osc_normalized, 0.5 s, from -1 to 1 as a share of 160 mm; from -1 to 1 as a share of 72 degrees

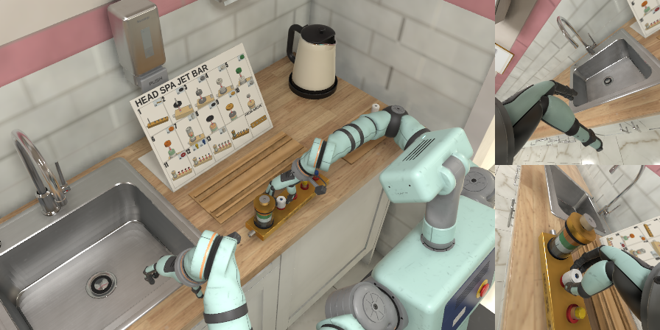R 479 47 53, -1 0 -100, 72 69 -1, 20, tips 12 23 104, 20 55 105, 5 55 105. L 356 478 272, 0 1 -100, -91 -42 -1, 81, tips 13 10 103, 18 -89 104, 3 -90 105. Base. Camera -89 690 1118, 50 -46 -73, -68 -73 -1

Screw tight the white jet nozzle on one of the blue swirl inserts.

[0.008, 0.002, 0.003, -0.003, -0.001, -0.719, 0.89, 0.000, 0.000, 0.000, 0.000, -0.006, -0.004, 0.000, -0.006, -0.005, 0.000, 0.000, 0.000, 0.000, 0.000, 0.000, -1.00, 0.000, 0.000, 0.000, 0.000, 0.000, 0.000, 0.000, 0.000, 0.000, 0.000, 0.000, 0.000]
